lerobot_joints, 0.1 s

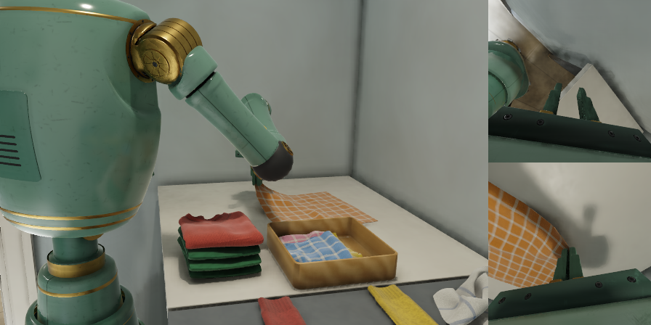R joints 33 33 -32 107 93 -137 85, 447 -247 868, 6 -2 -100, -7 100 -2, 2. L joints 9 7 -37 127 47 -138 -19, 360 92 862, 35 -2 -94, 89 -30 34, 30. Torso joints 348. Base. Camera -659 -782 1222, 86 45 -24, 46 -89 1
{"right_j1.pos": 33.0, "right_j2.pos": 33.3, "right_j3.pos": -31.8, "right_j4.pos": 107.3, "right_j5.pos": 92.7, "right_j6.pos": -137.3, "right_j7.pos": 85.2, "right_grip.pos": 2, "left_j1.pos": 8.8, "left_j2.pos": 7.3, "left_j3.pos": -37.4, "left_j4.pos": 127.4, "left_j5.pos": 47.5, "left_j6.pos": -137.9, "left_j7.pos": -18.8, "left_grip.pos": 28, "t1.pos": 348.4, "forward.pos": 0.0, "left.pos": 0.0, "turn_left.pos": 0.0}

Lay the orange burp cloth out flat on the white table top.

{"right_j1.pos": 32.6, "right_j2.pos": 31.3, "right_j3.pos": -34.7, "right_j4.pos": 109.4, "right_j5.pos": 93.6, "right_j6.pos": -139.3, "right_j7.pos": 89.8, "right_grip.pos": 4, "left_j1.pos": 8.8, "left_j2.pos": 7.3, "left_j3.pos": -37.4, "left_j4.pos": 127.4, "left_j5.pos": 47.5, "left_j6.pos": -138.0, "left_j7.pos": -18.8, "left_grip.pos": 28, "t1.pos": 348.5, "forward.pos": 0.0, "left.pos": 0.0, "turn_left.pos": 0.0}
